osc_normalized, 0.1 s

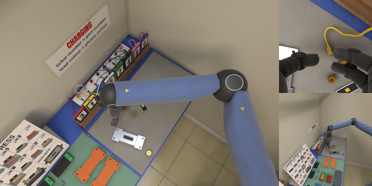R 491 -885 877, 3 -3 -100, -34 -94 2, 23, tips 0 -24 159, 15 23 160, -15 22 160. Base. Camera 427 -610 1880, -8 -35 -94, -98 19 1

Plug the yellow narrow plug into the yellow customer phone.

[-0.002, -0.004, -0.002, -0.001, -0.006, 0.019, 0.70, 0.000, 0.000, 0.000, 0.000, 0.000, 0.000, 0.000, 0.000, 0.000, 0.000, 0.000, 0.000]
